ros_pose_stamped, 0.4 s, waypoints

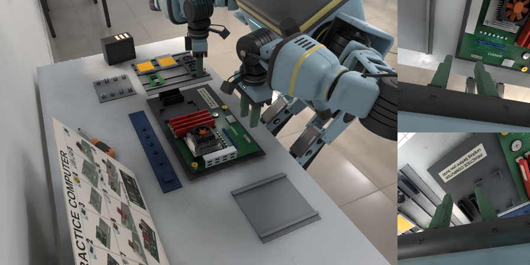R 363 -77 134, 1 0 -100, 33 94 1, 40. L 360 253 162, 0 -1 -100, 1 -100 1, 39. Base. Camera 752 844 732, -29 -69 -66, -92 40 -2
right_pose: {position: {x: 0.3626, y: -0.0774, z: 0.1341}, orientation: {x: 0.169, y: 0.986, z: 0.002, w: 0.002}}
right_gripper: {position: 0.0399}
left_pose: {position: {x: 0.3598, y: 0.2532, z: 0.1624}, orientation: {x: 1.000, y: 0.003, z: -0.002, w: 0.003}}
left_gripper: {position: 0.0389}
base: {forward: 0.0000, left: 0.0000, turn_left: 0.000}

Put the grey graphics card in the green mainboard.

right_pose: {position: {x: 0.3633, y: -0.0769, z: 0.1338}, orientation: {x: 0.169, y: 0.986, z: 0.002, w: 0.003}}
left_pose: {position: {x: 0.3602, y: 0.2536, z: 0.1622}, orientation: {x: 1.000, y: 0.003, z: -0.002, w: 0.003}}
base: {forward: -0.0432, left: -0.0510, turn_left: 0.000}
